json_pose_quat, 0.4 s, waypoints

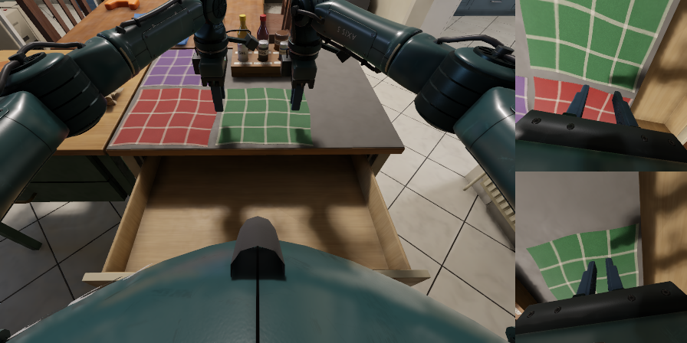R 613 -96 817, -1 1 -100, -100 0 1, 18. L 615 96 822, 0 0 -100, -100 -1 0, 44. Base. Head 0 52. Camera 104 0 1182, 62 0 -79, 0 -100 0
{"right": {"position": [0.613, -0.096, 0.817], "rotation": [0.001, -0.707, 0.707, 0.008], "gripper": 0.018}, "left": {"position": [0.615, 0.096, 0.822], "rotation": [0.000, -0.709, 0.705, 0.002], "gripper": 0.044}, "base": [0.000, 0.000, 0.000], "head": [0.000, 0.908]}

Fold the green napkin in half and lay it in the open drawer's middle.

{"base": [0.004, -0.004, 0.001], "head": [0.001, 0.908]}
